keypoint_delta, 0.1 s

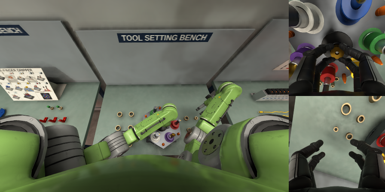R 440 674 274, 0 100 0, -87 0 -50, 67, tips 18 -41 147, 18 41 147, -18 41 147, -18 -41 147. L 134 741 181, 0 100 0, -28 0 96, 10, tips 21 12 145, 18 -15 145, -18 -10 144, -18 12 144. Base. Head 0 60. Camera 858, 0 87 50, 100 0 0

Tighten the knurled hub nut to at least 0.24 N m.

R499500500505499502497499497t500500500i500500500m500500500r500500500 L498496501499499504501499496t500501500i500499500m500499500r500501500 B500500500
